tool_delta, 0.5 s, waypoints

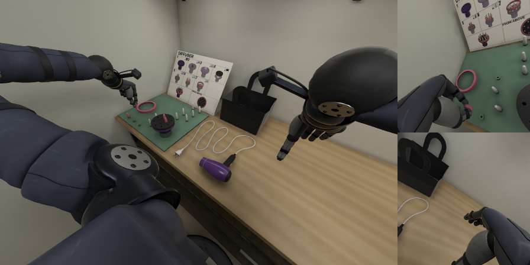R 242 262 227, 0 100 0, 76 0 65, 96, tips 15 -12 123, 21 106 124, 4 106 125, -13 107 122, -28 104 102. L -303 344 548, -1 100 0, 4 0 -100, 0, tips 15 -36 124, 16 -57 126, 7 -45 62, -10 -42 56, -22 -42 51. Base. Head 49 44. Camera 497, 0 70 71, 100 0 0

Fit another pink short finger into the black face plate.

R500500500 L599567485499501487500t501491497i501508498m500500500r499500500l500500500 B500500500
